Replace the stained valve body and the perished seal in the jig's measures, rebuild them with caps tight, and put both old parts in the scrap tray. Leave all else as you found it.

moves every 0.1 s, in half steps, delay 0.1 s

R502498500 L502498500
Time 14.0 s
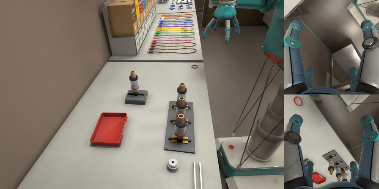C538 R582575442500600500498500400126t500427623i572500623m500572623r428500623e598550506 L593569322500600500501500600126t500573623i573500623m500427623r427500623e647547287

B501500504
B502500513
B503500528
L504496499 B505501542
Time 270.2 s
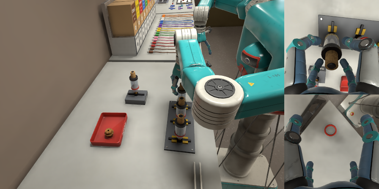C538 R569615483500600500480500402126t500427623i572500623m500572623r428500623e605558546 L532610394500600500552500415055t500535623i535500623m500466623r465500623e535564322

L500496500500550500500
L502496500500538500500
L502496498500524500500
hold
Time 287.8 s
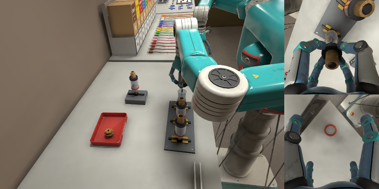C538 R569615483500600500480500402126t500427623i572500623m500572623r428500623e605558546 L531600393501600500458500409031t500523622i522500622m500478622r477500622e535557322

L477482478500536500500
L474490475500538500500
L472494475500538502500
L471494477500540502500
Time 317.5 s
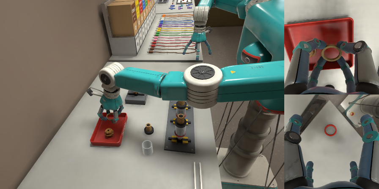C538 R569615483500600500480500402126t500427623i572500623m500572623r428500623e605558546 L455627376475597504449484585034t500523623i523500622m500475623r476500623e534569344

L502508502
hold
hold
hold
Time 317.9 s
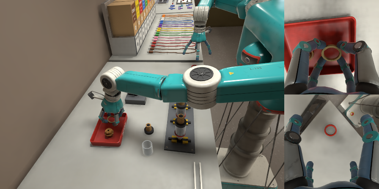C538 R569615483500600500480500402126t500427623i572500623m500572623r428500623e605558546 L455629377475597504449484584034t500523623i523500622m500475623r476500623e534570344

L502498500
L502502500
L502506498
L502510498
L502512498
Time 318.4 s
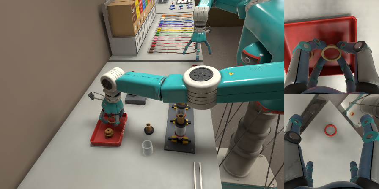C538 R569615483500600500480500402126t500427623i572500623m500572623r428500623e605558546 L455630376475597504449484584034t500523623i523500622m500475623r476500623e534571345

L502510498i493501498r507501498
L503506496
L502504498
L500500498
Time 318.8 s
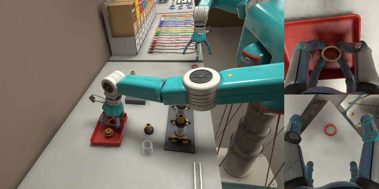C538 R569615483500600500480500402126t500427623i572500623m500572623r428500623e605558546 L455633376475597504449484584034t500523623i524500623m500475623r476500623e534573345

hold
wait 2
Lt500498499i496501499m500504499r504501499
Lt500501500i499500500m500501500r501500500
L502496500t500501500i501500500m500498500r498500500
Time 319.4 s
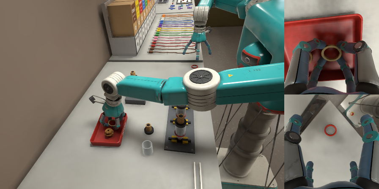C538 R569615483500600500480500402126t500427623i572500623m500572623r428500623e605558546 L455634376475597504449484584035t500524623i524500623m500475623r475500623e534573345

Lt500502500i503500500m500497500r497500500
Lt500504500i504500500m500496500r496500500
Lt500505500i505500500m500496500r495500500
Lt500504500r494500500
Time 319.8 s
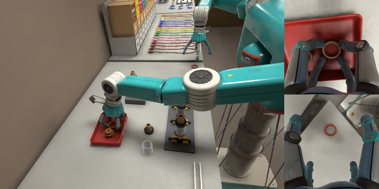C538 R569615483500600500480500402126t500427623i572500623m500572623r428500623e605558546 L455634376475597504449484584043t500528623i528500623m500471623r473500623e534573345

hold
Lt500501500r495500500
Lt500501500r496500501
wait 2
Ri502500499r498500499
Ri508500496r492500496
Ri516500491r484500491
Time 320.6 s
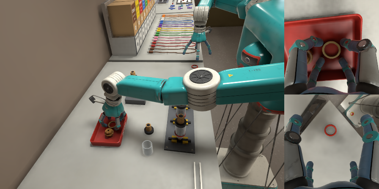C538 R569615483500600500480500402126t500427623i573500623m500572623r427500623e605558546 L455633376475597504449484584047t500531623i530500623m500470623r469500623e534573345

Ri516500491r484500491
Ri515500490r485500490
Ri511500492r489500492
hold
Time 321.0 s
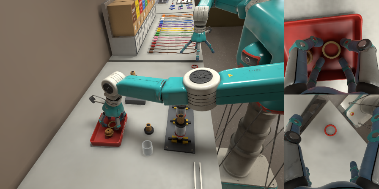C538 R569615483500600500480500402126t500427623i592500612m500572623r408500612e605558546 L455633376475597504449484584047t500531623i530500623m500470623r469500623e534573345

Lr497500502
hold
Rt500508500m500492500 L502494500
R500500500t500512500m500488500 L502488498
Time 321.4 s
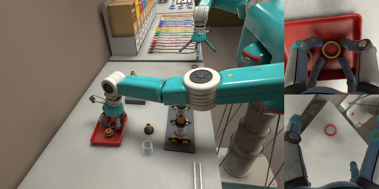C538 R570615483500600500480500402126t500430624i597500608m500570624r403500608e605558546 L455633376475597504449484584047t500531623i530500623m500470623r469500624e534573345

R500504500t500511500m500489500 L502476498
R502506498t500508499m500490499 L502464498r500500499
R502508498t500506500m500490500 L506452499r502500499
R502508500t500505500m500489500 L512444498
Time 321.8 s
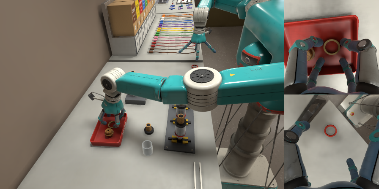C538 R569617483500600500480500402099t500443623i597500608m500555623r403500608e605559546 L456627376475597504449484584047t500531623i530500623m500470623r468500624e533569341

R500512500t500506500m500488500 L522444487
R500516500t500507500m500489498 L537454472499500496500
R500518498t500508500m500489494 L548468455499500492500
R500516500t500508500m500488490 L553482450500500490500
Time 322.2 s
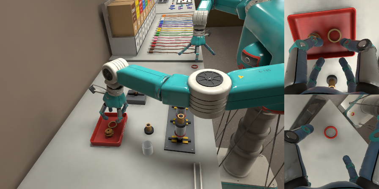C538 R569621483500600500480500402077t500451623i597500608m500541621r403500608e604561546 L463618370478597503449485585047t500531623i530500623m500470623r468500624e534565327

R500516500t500508499m500491492 L555488446498500488500
R502518500t500507497 L558488445498500486500
R502518500t500509493m500497497 L558488443498500486500
R502516500t500510490 L558494441498500486500
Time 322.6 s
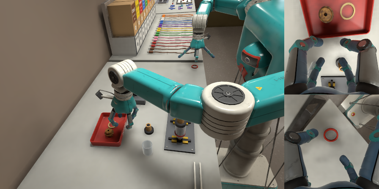C538 R569625483500600500480500402057t500461620i597500608m500532613r403500608e604564546 L475616358487599502448491585047t500531623i530500623m500470623r468500624e538563311

R502516498t500510494i499500501m500495498r501500501 L558496443498500488500
R504516499t500512498i497500502m500484492r503500502 L557498447498500488500
R504514501t500498501i499500500m500501499r501500500 L553498450498500488500
R502512500t500498497i501500499m500505501r499500499 L548502453498500488500
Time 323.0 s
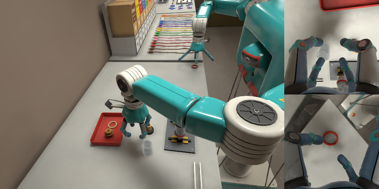C538 R569629483500600500480500402036t500473615i594500610m500522608r406500610e604566546 L487617347496600500447497585047t500531623i530500623m500470623r468500624e543562298

R500510500 L536510465499500492500
R500508502 L522522479499500496500
R500506502 L512526490
R500504502 L505522497
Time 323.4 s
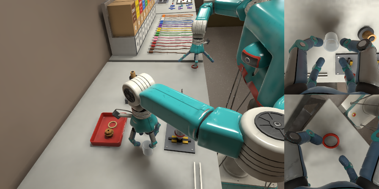C538 R569632483500600500480500402047t500470611i596500608m500530611r404500608e604568546 L492621341500600500447500585047t500531623i530500623m500470623r468500624e546563293

R502502500 L502512500
hold
L502498500
hold
hold
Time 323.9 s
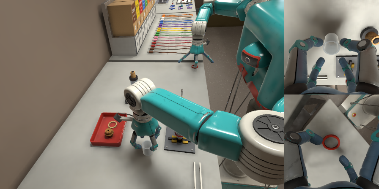C538 R569633483500600500480500402047t500470611i596500608m500530611r404500608e604568546 L492623341500600500447500585047t500531623i530500623m500470623r468500624e546564293

R502498500
R502502500
R502508498
R502510498
R502512500
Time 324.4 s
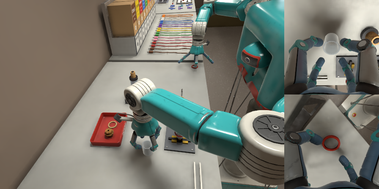C538 R569634483500600500480500402047t500470611i596500608m500530611r404500608e604569546 L492623341500600500447500585047t500531623i530500623m500470623r468500624e546564293

R502512500
R502512500
R502512500
R502508500
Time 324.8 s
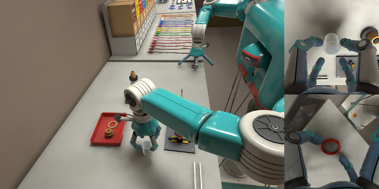C538 R569638483500600500480500402047t500470611i596500608m500530611r404500608e604571546 L492623341500600500447500585047t500531623i530500623m500470623r468500624e546564293

R502504500
R502502500
hold
hold
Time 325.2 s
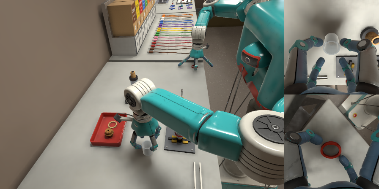C538 R569639484500600500480500402047t500470611i596500608m500530611r404500608e604572546 L492623341500600500447500585047t500531623i530500623m500470623r468500624e546564293

hold
Rt500499501
hold
Rm500501501
hold
hold
Rt500504500m500495500
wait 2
Rt500506500m500495500
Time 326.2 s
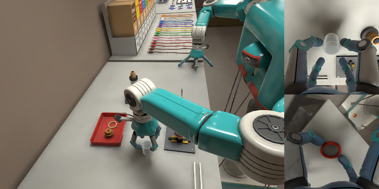C538 R569639484500600500480500402040t500473611i596500608m500526611r404500608e604572546 L492623341500600500447500585047t500531623i530500623m500470623r468500624e546564293

hold
Rt500504500m500496500
Rt500500499m500498499
Rt500502498i496500504m500495497r504500504
R500494500i495500504r505500504
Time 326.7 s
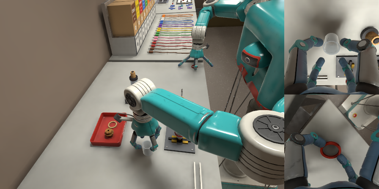C538 R569639483500600500480500402034t500476610i596500609m500524610r404500609e604572546 L492623341500600500447500585047t500531623i530500623m500470623r468500624e546564293

R500486500t500503499i495500504m500495498r505500504
R500478500i495500504r505500504
R500476500i495500504r505500504
R500476498i495500504r505500504
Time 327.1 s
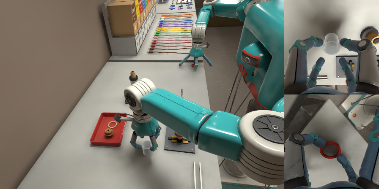C538 R569636484500600500480500402034t500476611i590500614m500524610r410500614e604570546 L492623341500600500447500585047t500531623i530500623m500470623r468500624e546564293

R500478498i495500504m500495498r505500504
R500480498
R502484500i499500500r501500500
R502490500
